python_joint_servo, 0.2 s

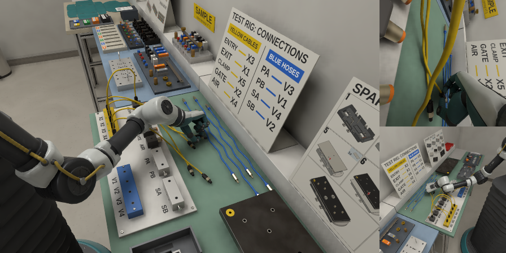R joints 8 19 79 -16 -49 -2, 487 -473 861, 0 -59 -81, 100 0 0, 2, tips 17 34 107, 19 58 108, 6 44 67, -10 40 60, -21 40 55. Torso joints 446. Base. Camera -165 -668 1480, 72 27 -64, 35 -94 0
arm.servo_j([0.140, 0.332, 1.386, -0.283, -0.862, -0.038])
arm.gripper.move(0.002)
arm.move_thumb(0.017, 0.034, 0.107)
arm.move_index(0.019, 0.058, 0.108)
arm.move_middle(0.006, 0.044, 0.067)
arm.move_ring(-0.010, 0.040, 0.060)
arm.move_little(-0.021, 0.040, 0.055)
torso.move(0.446)
base.move(0.000, 0.000, 0.000)

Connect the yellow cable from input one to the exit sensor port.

arm.servo_j([0.139, 0.347, 1.441, -0.252, -0.915, -0.058])
arm.gripper.move(0.000)
arm.move_thumb(0.020, 0.046, 0.100)
arm.move_index(0.021, 0.047, 0.101)
arm.move_middle(0.006, 0.044, 0.064)
arm.move_ring(-0.010, 0.041, 0.058)
arm.move_little(-0.021, 0.040, 0.053)
